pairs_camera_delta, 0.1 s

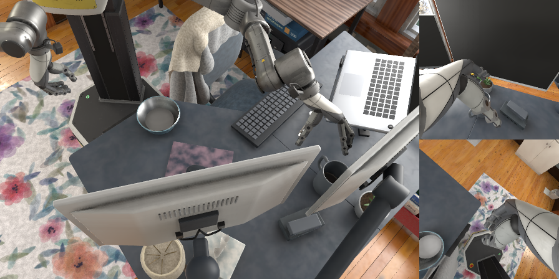R -425 -169 1035, 38 14 92, -63 76 15, 20, tips 16 33 135, 25 69 135, 7 69 135, -12 69 131. L 307 18 939, -6 90 43, -98 -14 17, 104, tips 9 10 133, 25 -112 135, 6 -113 135, -11 -113 131. Camera 1095, 3 -48 -88

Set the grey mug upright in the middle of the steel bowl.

R: position x=+0 y=+0 z=+0 rotation rx=+0.1 ry=+0.0 rz=+0.0 grip=+1 thumb thumb_x=-1 thumb_y=+0 thumb_z=+0 middle middle_x=+0 middle_y=+0 middle_z=+0 ring ring_x=+0 ring_y=+0 ring_z=+0 | L: position x=+38 y=+20 z=+50 rotation rx=-3.2 ry=-6.5 rz=-6.8 thumb thumb_x=+0 thumb_y=+0 thumb_z=+0 index index_x=+0 index_y=+0 index_z=+0 middle middle_x=+0 middle_y=+0 middle_z=+0
